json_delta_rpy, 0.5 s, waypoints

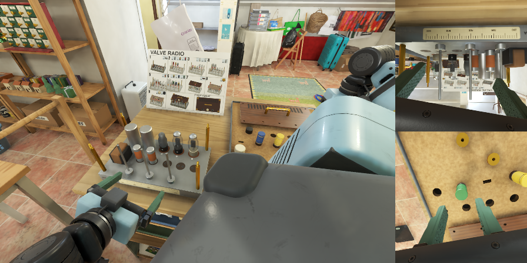R 49 -684 983, 0 0 -100, 91 43 0, 46. L 411 -170 954, 33 -83 -45, 94 26 20, 110. Base. Head -55 40. Camera 162 -70 1323, 44 -63 -64, -82 -57 0

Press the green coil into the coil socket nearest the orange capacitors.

{"right": {"position": {"x": 0.1, "y": 0.0, "z": -17.8}, "rotation": {"roll": -0.1, "pitch": 0.0, "yaw": 0.0}}, "left": {"position": {"x": 0.4, "y": 0.4, "z": 0.8}}, "base": {"forward": 0.1, "left": 0.1, "turn_left": 0.0}, "head": {"pan": 0.1, "tilt": 0.0}}
